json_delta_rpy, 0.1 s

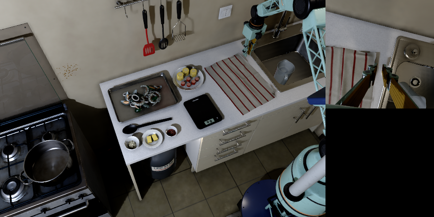R 928 -134 105, 0 1 -100, 11 -99 -1, 20. Base. Camera -175 874 1537, 52 -17 -84, -36 -93 -3

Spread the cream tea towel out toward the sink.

{"arm": {"position": {"x": -21.4, "y": 3.7, "z": 7.7}, "rotation": {"roll": -0.1, "pitch": 0.0, "yaw": -5.7}, "grip": 0.13}}
